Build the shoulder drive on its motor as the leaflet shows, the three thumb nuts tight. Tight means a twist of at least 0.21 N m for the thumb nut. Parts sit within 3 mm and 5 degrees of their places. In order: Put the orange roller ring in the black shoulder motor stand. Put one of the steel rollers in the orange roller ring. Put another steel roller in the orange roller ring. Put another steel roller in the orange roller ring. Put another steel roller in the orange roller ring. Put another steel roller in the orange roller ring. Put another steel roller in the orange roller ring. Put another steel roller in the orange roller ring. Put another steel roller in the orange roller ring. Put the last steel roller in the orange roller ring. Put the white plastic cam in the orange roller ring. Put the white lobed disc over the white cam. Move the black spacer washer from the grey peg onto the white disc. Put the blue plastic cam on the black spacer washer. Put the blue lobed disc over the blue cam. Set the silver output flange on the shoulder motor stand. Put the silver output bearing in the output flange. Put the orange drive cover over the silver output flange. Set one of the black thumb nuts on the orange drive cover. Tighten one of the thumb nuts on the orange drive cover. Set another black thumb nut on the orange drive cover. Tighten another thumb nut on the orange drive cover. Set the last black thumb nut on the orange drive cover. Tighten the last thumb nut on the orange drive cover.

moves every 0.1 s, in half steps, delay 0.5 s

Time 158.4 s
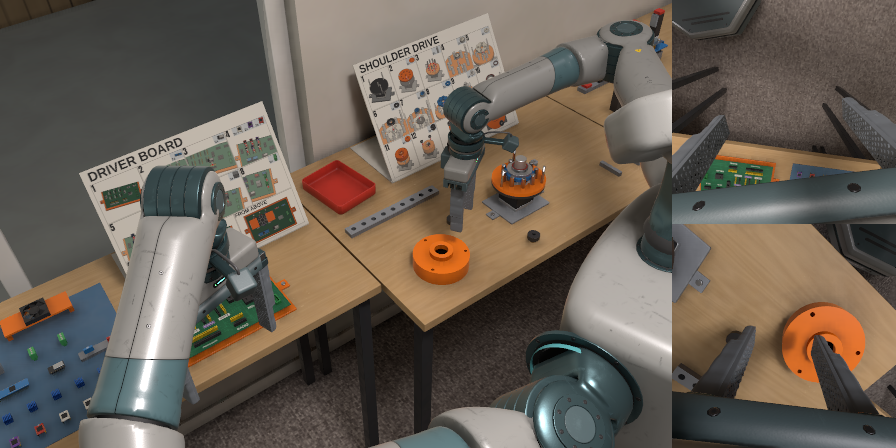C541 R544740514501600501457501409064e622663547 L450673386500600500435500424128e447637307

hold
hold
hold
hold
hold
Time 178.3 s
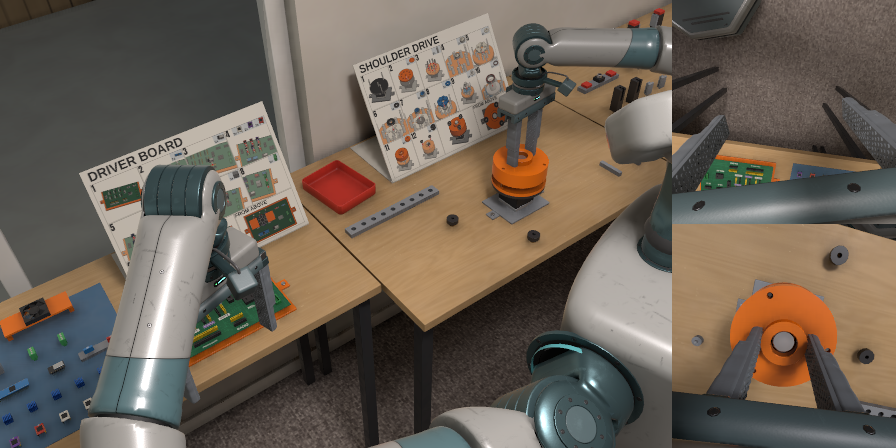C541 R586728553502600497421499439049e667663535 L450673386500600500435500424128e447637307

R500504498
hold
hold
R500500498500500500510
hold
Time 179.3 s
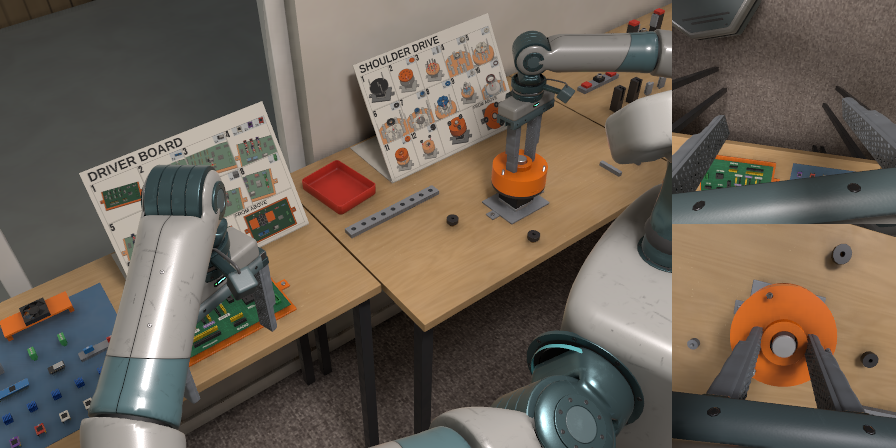C541 R586731553501600497421499439059e667664535 L450673386500600500435500424128e447637307

R505450464500462502500
R508452440502428501500
R509468421502394500500
R509484413502374500481
R509500411500362500500
R509510413500358502500
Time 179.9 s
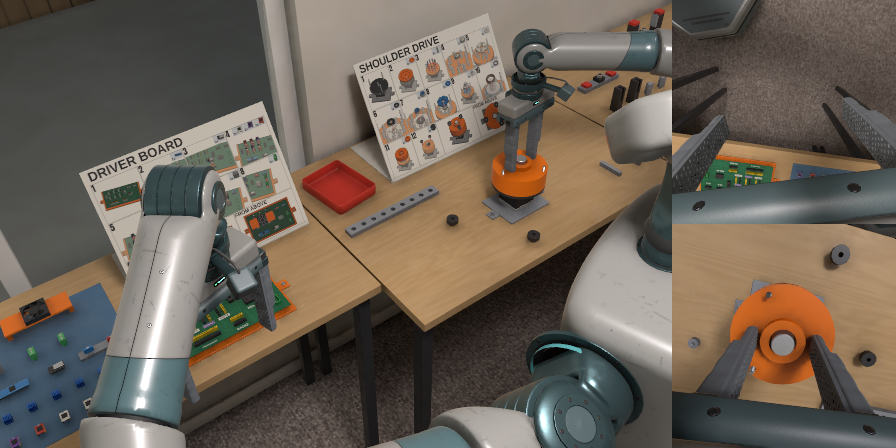C541 R586728552501600497422499437059e668663535 L450673386500600500435500424128e447637307

R509518413500356502500e510502491
R509530413499362502500e509502494
R507552420499382502500e505504497
R506578435498410500500
R504604458498444500500
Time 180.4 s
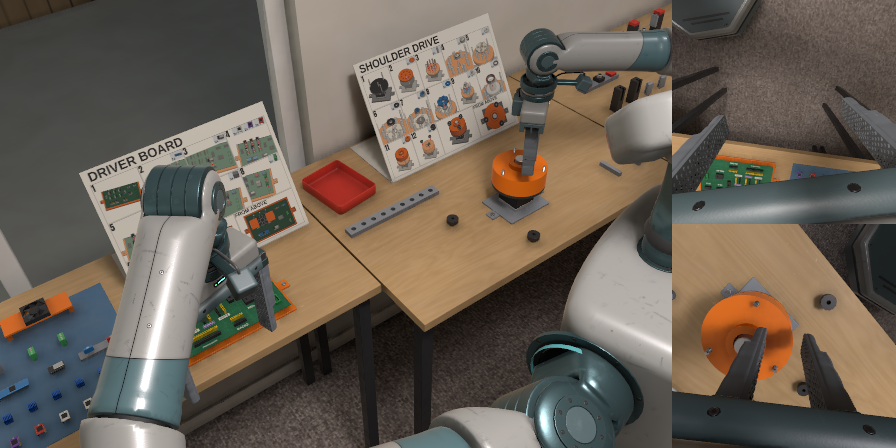C541 R587724537502600500485500401040e671663534 L450673386500600500435500424128e447637307

R504618476
R502606491
R501582496
R501548498
hold
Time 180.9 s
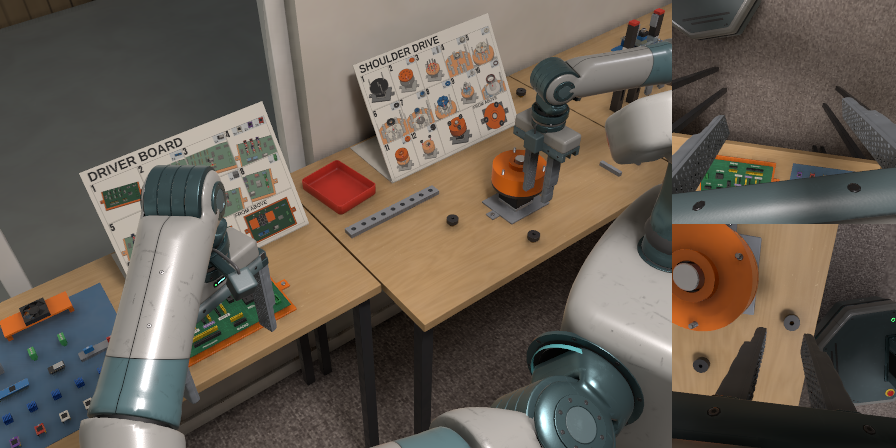C541 R588733522500600501562500421040e672665533 L450673386500600500435500424128e447637307

hold
hold
hold
R500506500500464500500
R500512500500430500500
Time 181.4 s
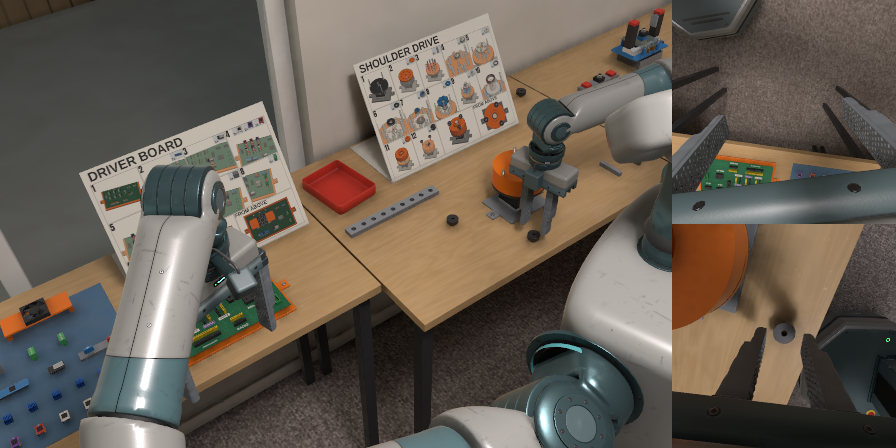C541 R588750520500600500568499427040e671669534 L450673386500600500435500424128e447637307

R500520500500406500500
R502522500500408500500
R502524500502434500500
R502522500
R502516500
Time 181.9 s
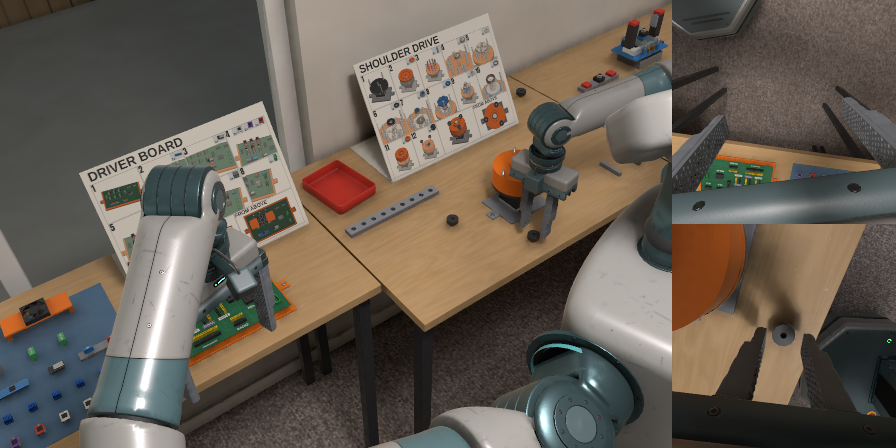C541 R589751520500600500573500432040e671669534 L450673386500600500435500424128e447637307

R502508500500496502460
hold
hold
R501498498500500500500
hold
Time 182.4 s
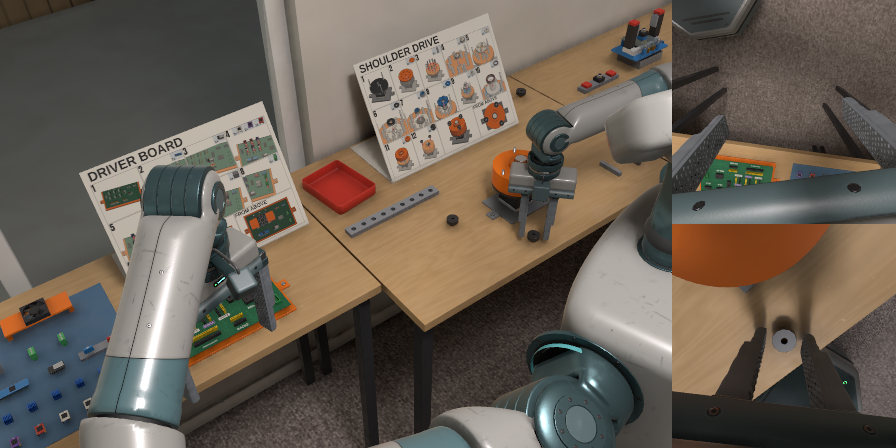C541 R589756520500600500596500473040e670670534 L450673386500600500435500424128e447637307

hold
R500478502500494500500
R501456506500484500500
R506418517500454500500
R511390526500424500500
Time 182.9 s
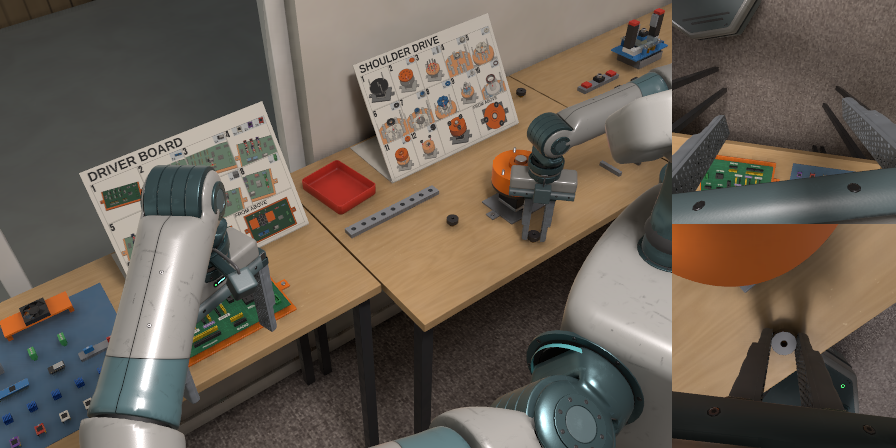C541 R589757520500600500597500475026e670670534 L450673386500600500435500424128e447637307

R513372536500396500500
R517370541500380498500
R520386555500374498500
R526404570501376498500
R531430589500384498500
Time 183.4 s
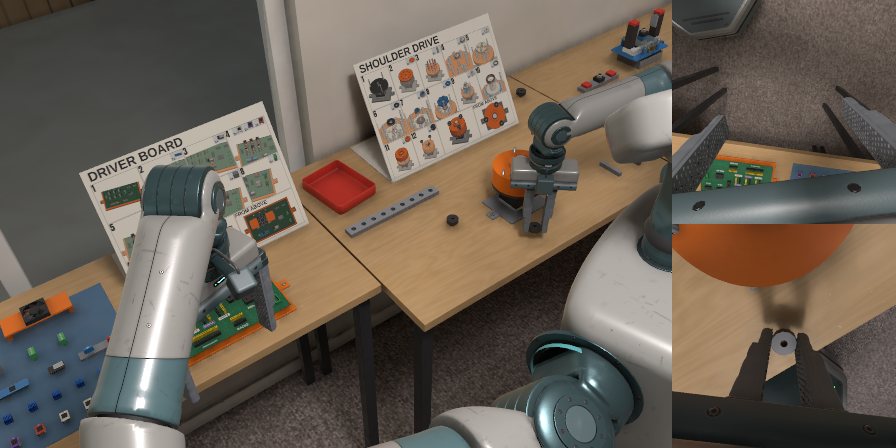C541 R589747523500600500600500493026e673668533 L450673386500600500435500424128e447637307

R535452598500394500500
R530478587500418500500
R524500564502444500500
R513508536502468500500
hold
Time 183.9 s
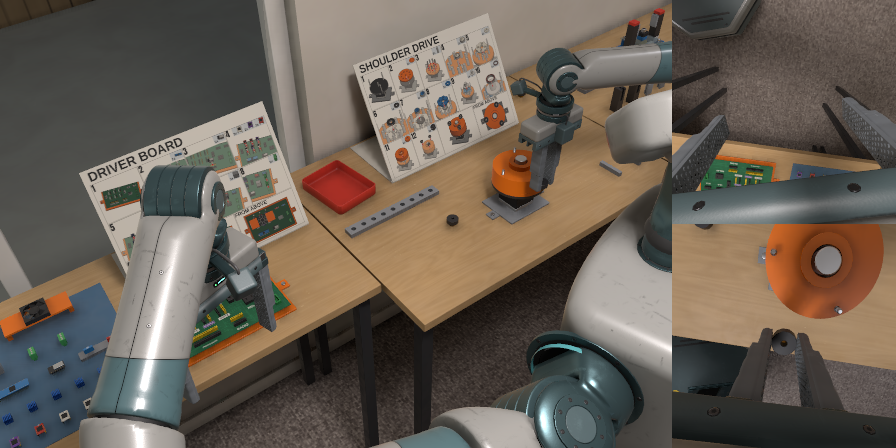C541 R593726534500600500574500568026e678664530 L450673386500600500435500424128e447637307

R503502503502494500500
R502500500
hold
hold
hold
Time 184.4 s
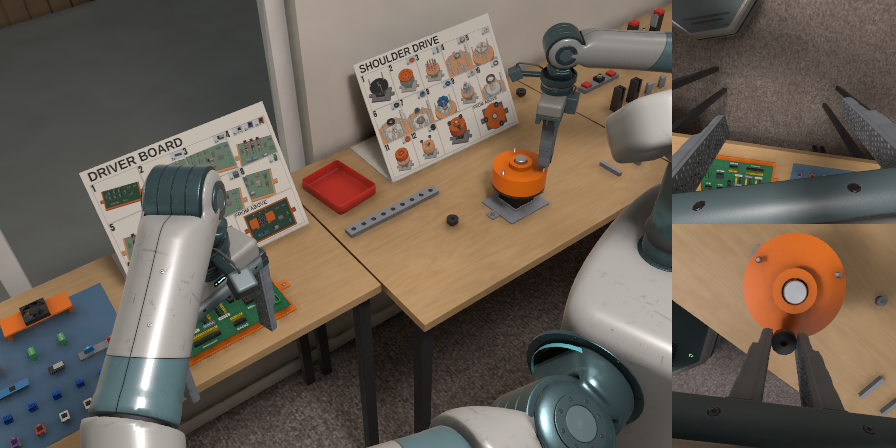C541 R597724547500600499542501591026e680664528 L450673386500600500435500424128e447637307

hold
R501502498
R501506498
R501510498
R501510498
R500512498
R500512498
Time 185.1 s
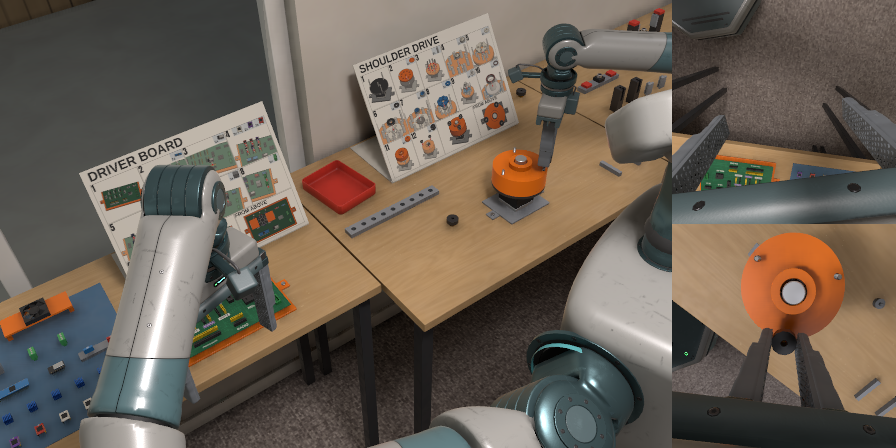C541 R597725547500600500541500591026e680664528 L450673386500600500435500424128e447637307

R500510498
hold
hold
hold
R500500498500528500500
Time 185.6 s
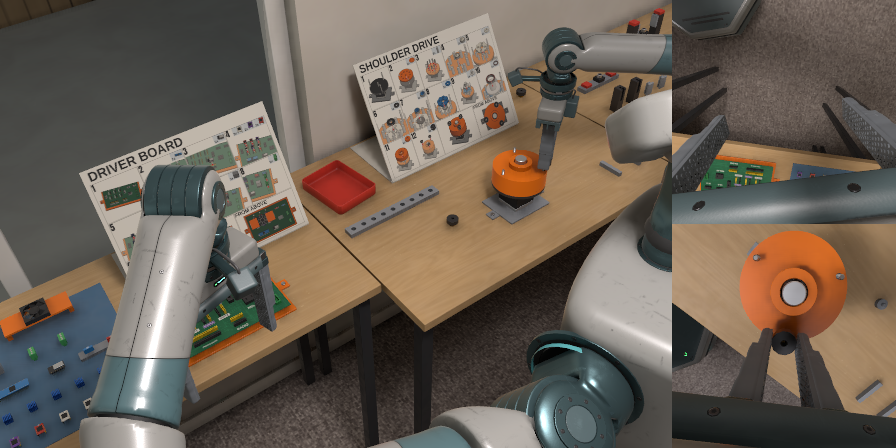C541 R597727547500600500541500591026e680665528 L450673386500600500435500424128e447637307

R500500498500558500500
R500500498500596502500
R500500498500622502500
R500500498500640502500
R500500498500648502500
R500500498500652502500
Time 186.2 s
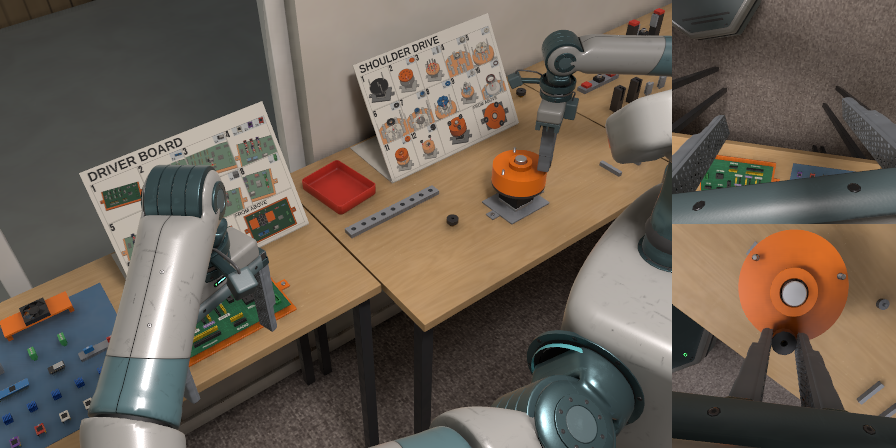C541 R597728547500600500547500588026e680665528 L450673386500600500435500424128e447637307

R500500498500654502500
R500500498500654502500
R500500498500654502500
R500500498500654502500
R500500498500654502500
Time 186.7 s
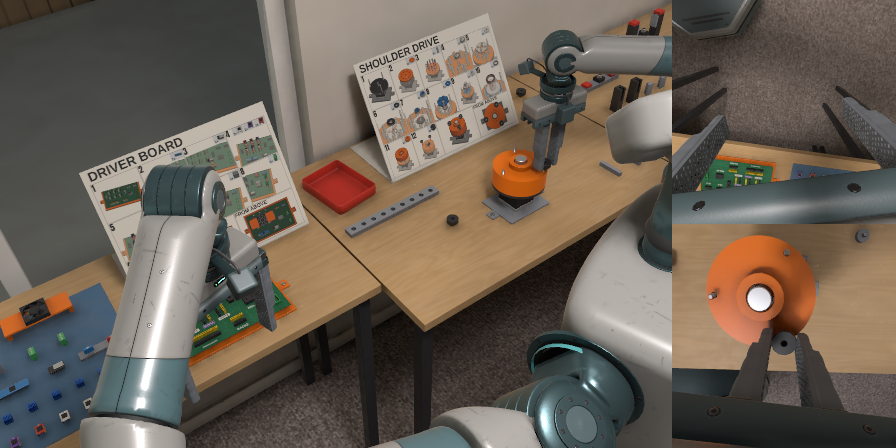C541 R597728547500600500597500524026e680665528 L450673386500600500435500424128e447637307

R500500498500652502500
R500500498500652502500
R500500498500652502500
R501500498500654502500
R501500498500654502500
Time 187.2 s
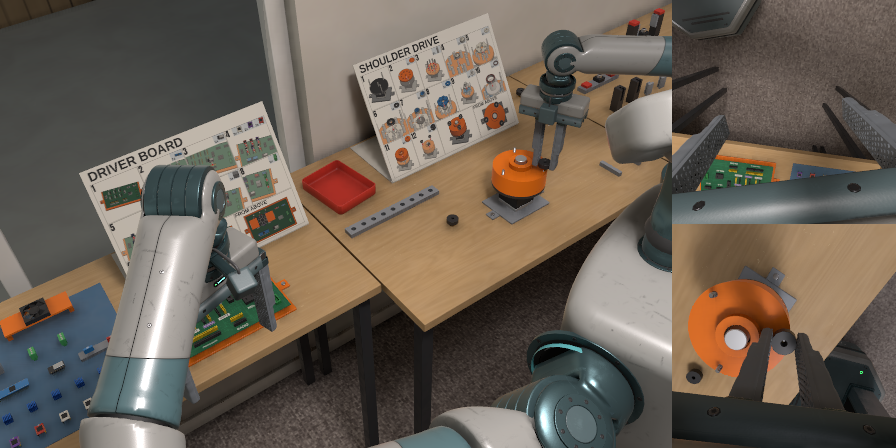C541 R597728547500600500570500429026e680665528 L450673386500600500435500424128e447637307

R501500498500654502500
R501500498500652500500
R501500498500652500500
R501500498500652500500
R500500498500652500500
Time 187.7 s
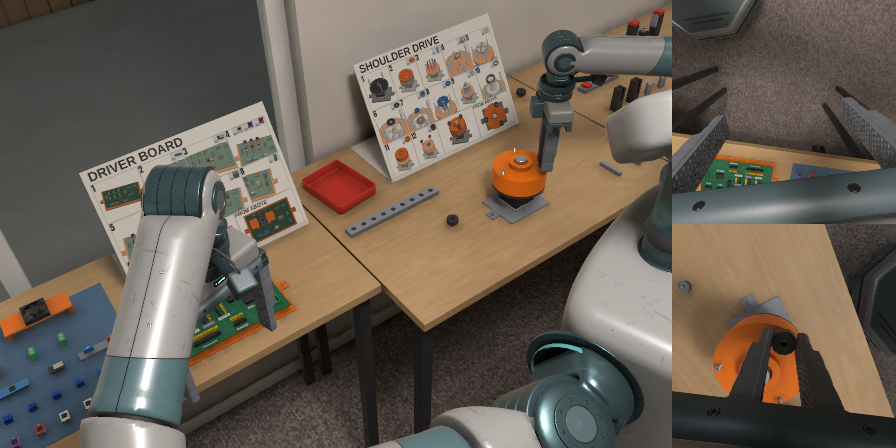C541 R597728547500600500475500403026e680665528 L450673386500600500435500424128e447637307

R500500498500652500500
R500500498500652502500
R500500498500652502500
R500500498500652502500
R500500498500652502500
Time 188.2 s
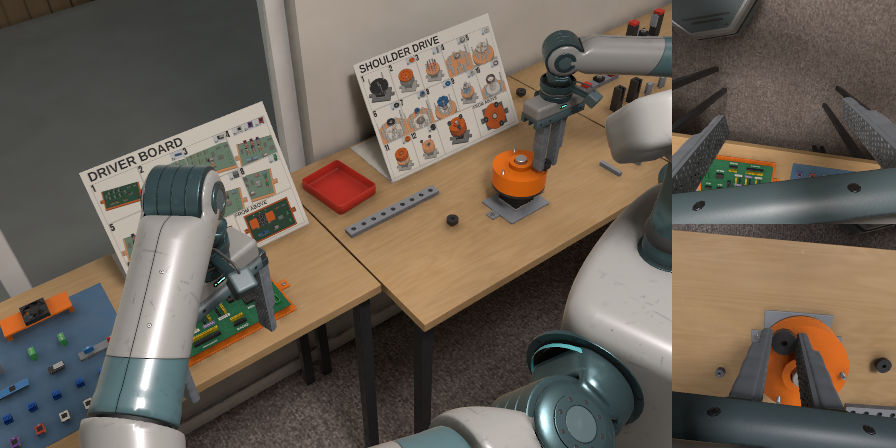C541 R597728547500600500404500471026e680665528 L450673386500600500435500424128e447637307

R500500498500638502500
R500500498500618502510
R500500498500580502507
R500500498500546502500
hold
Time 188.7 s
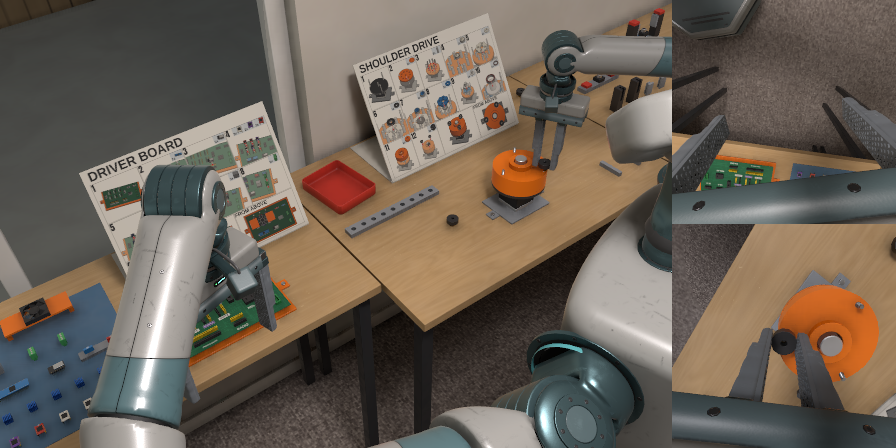C541 R597728547500600500426500567026e680665528 L450673386500600500435500424128e447637307

R501498498500504500500
R501498498500480500500
R502498500500450500500e499496502
R502498500502412500500
R502498500502382500500
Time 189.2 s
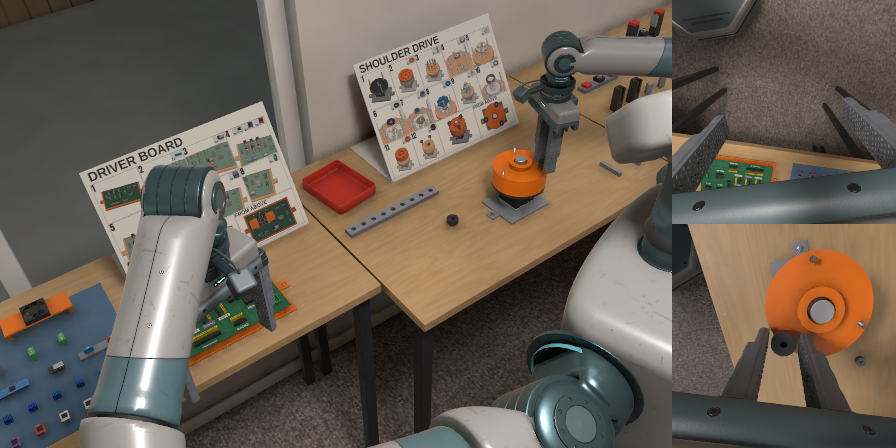C541 R597728547500600500481500598033e680666528 L450673386500600500435500424128e447637307

R501498498502362500500
R500498498500354498500
R500498498500350498500
R500498498500348498500
R501498498500348500500
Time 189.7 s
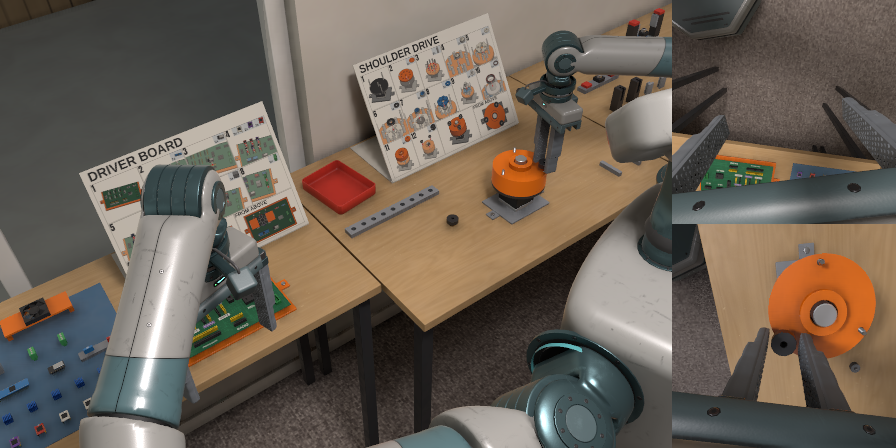C541 R597728547500600500455500589033e680665528 L450673386500600500435500424128e447636307

R501498498500348500500
R501498498500348500500
R501498498502348500500
R502498500501346498500
R502498500502346500500
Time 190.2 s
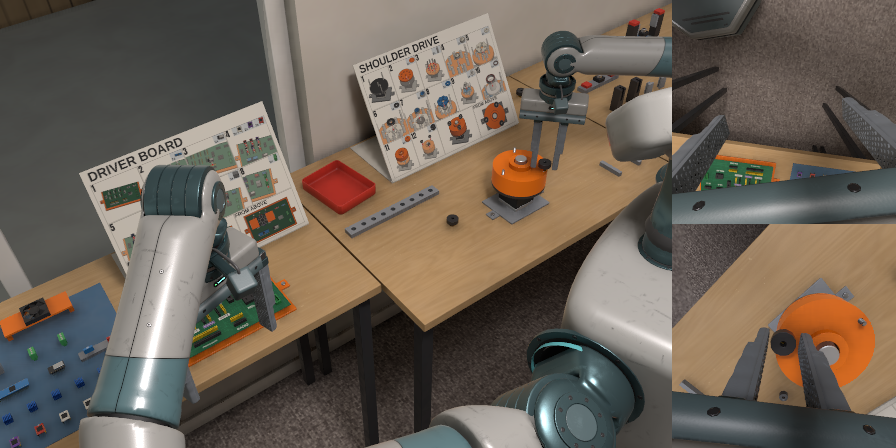C541 R597728547500600500401500512033e680665528 L450673386500600500435500424128e447636307

R502498500500348498500
R501498498500348498500
R501498498500348498500
R500498498500348500500
R500498498500348500500
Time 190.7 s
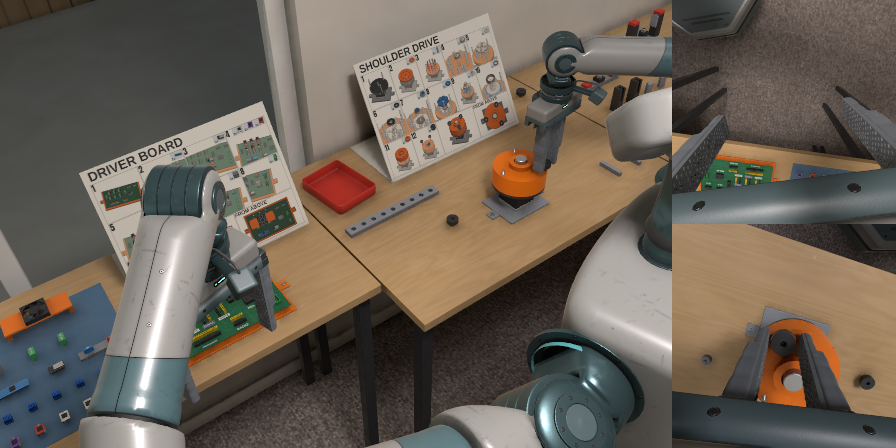C541 R597728547500600500439500421033e680665528 L450673386500600500435500424128e447636307

R500498498500348500500
R501500498500348500500
R501498498500348500500
R501498498500348500500e500494500 Le500500502
R500498498502348500500
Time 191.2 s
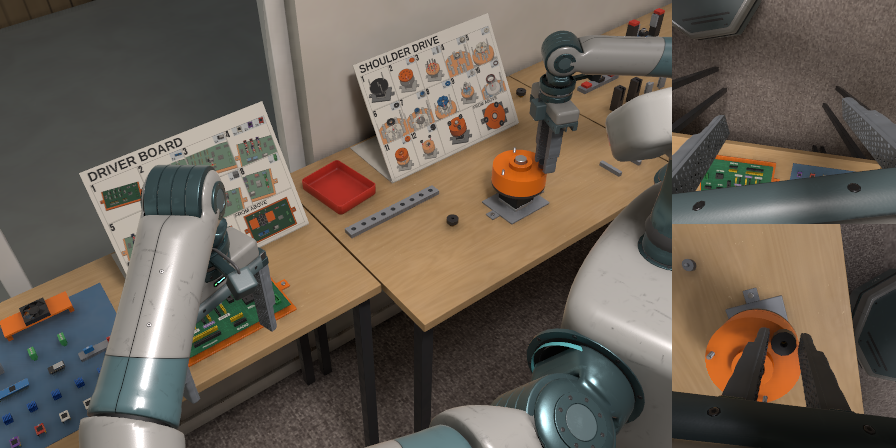C541 R597728547500600500537500407033e680665528 L450673386500600500435500424128e447636307

R500498498500346500500
R502498500500342500500
R502498500500344500500
R502498500500358500500
R501498498500378500487
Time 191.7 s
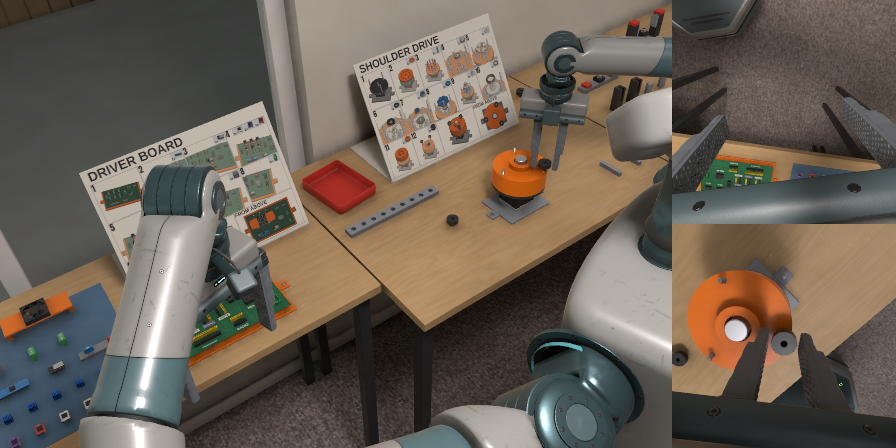C541 R597728547500600500598500482033e680665528 L450673386500600500435500424128e447636307

R501498498500412500500
R501498498500448500500
hold
R501498498500492500492
hold
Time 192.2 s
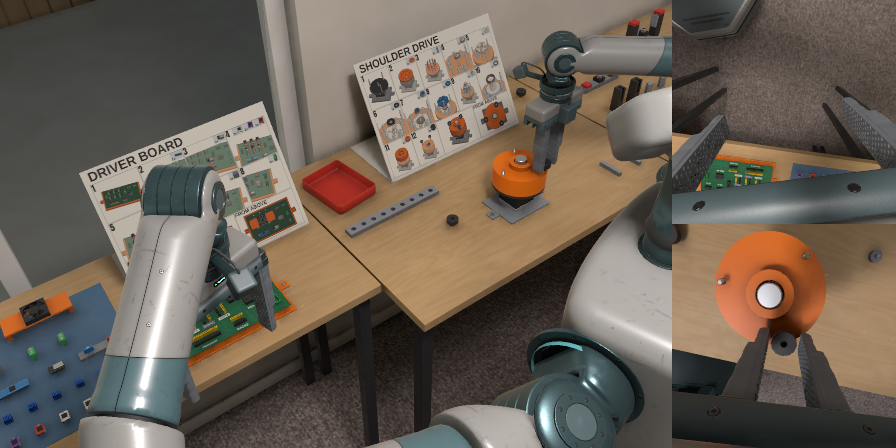C541 R597728547500600500566500575033e680665528 L450673386500600500435500424128e447636307

hold
R501498498500504500500
R501498498500528500500
R501498498500556500500
R501498498500594500500
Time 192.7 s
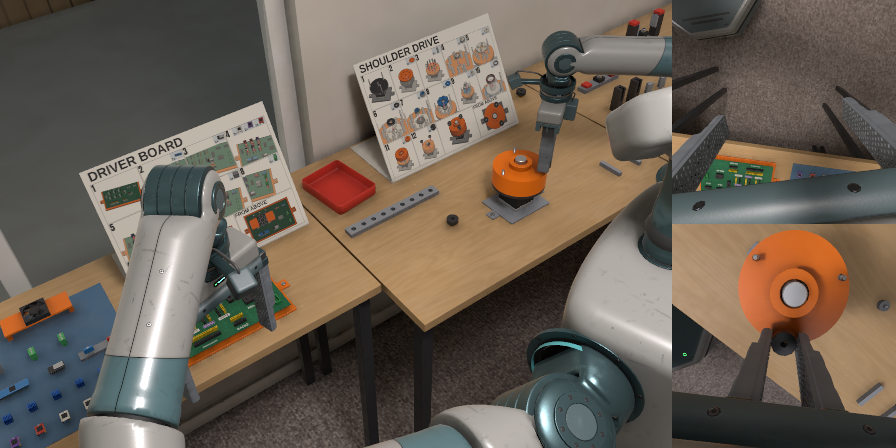C541 R597728547500600500540500591027e680665528 L450673386500600500435500424128e447636307

R501498498500622500500
R501498498500640500500
R500498498500648502500
R500498498500652502500
R500498498500652502500
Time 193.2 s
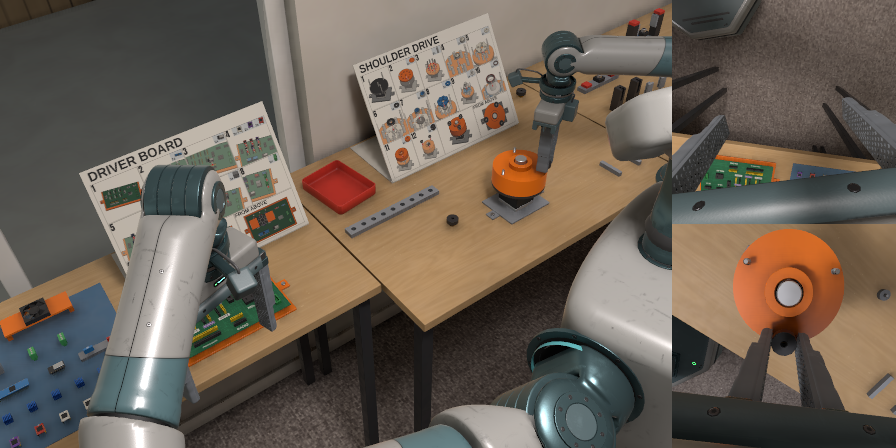C541 R597728547500600500561500579027e680665528 L450673386500600500435500424128e447636307

R500498498500652502500
R500498498500652502500
R500498498500652502500
R500498498500652502500
R500498498500652502500
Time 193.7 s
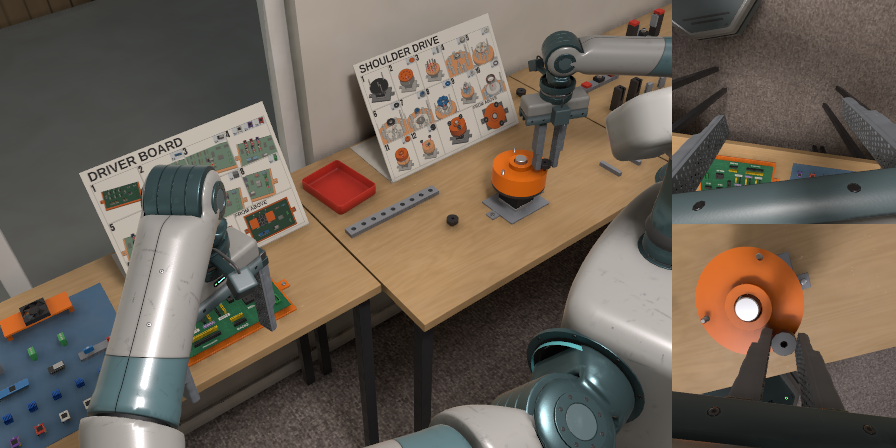C541 R597728547500600500600500494027e680665528 L450673386500600500435500424128e447636307

R500498498500654502500
R500498498500654502500
R500498498500654502500
R500498498500652502500
R500498498500652500500
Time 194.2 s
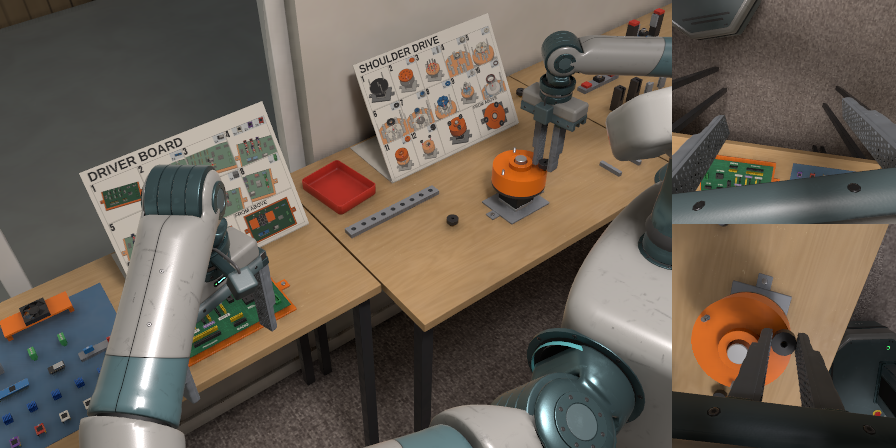C541 R597728547500600500546500411027e680665528 L450673386500600500435500424128e447636307

R500498498500652500500
R500498498500652500500
R500498498502652500500
R500498498502652500500
R500498498500652502500
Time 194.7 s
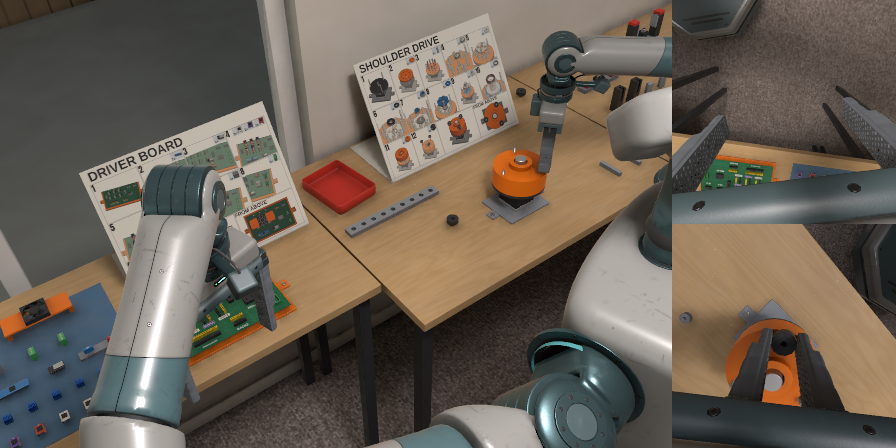C541 R597728547500600500447500415027e680665528 L450673386500600500435500424128e447636307

R500498498500652502500
R500498498500654502500
R500498498500654502500
R500498498500652502500
R500498498500638502500
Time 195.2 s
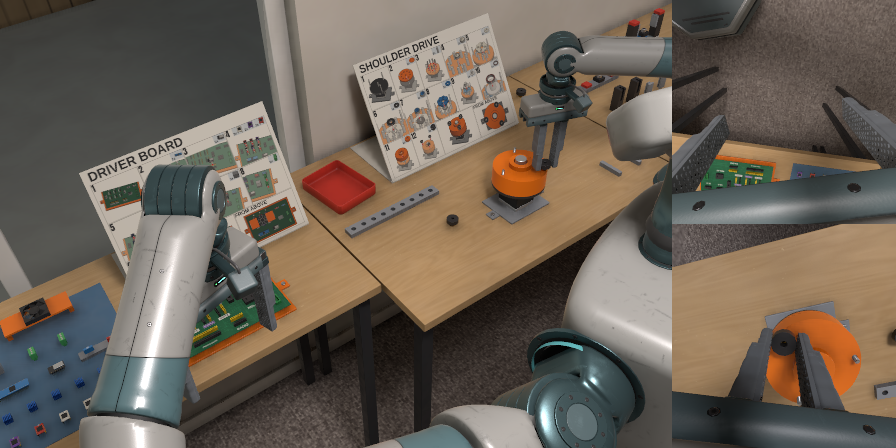C541 R597728547500600500400500502027e680666528 L450673386500600500435500424128e447636307

R500498498500616502510
R500498498500580502506
R500498498502546500500
hold
R502498500500504500500
